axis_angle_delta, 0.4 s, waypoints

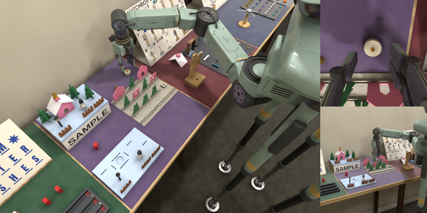R 805 -49 65, 0 0 -100, -21 -98 0, 50. Base. Camera 305 590 827, 25 -52 -82, -90 -44 0

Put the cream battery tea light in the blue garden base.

position: 0.2 0.2 -3.9; rotation: 0.05 -0.99 0.15 0.1
base: 0.0 0.0 0.0
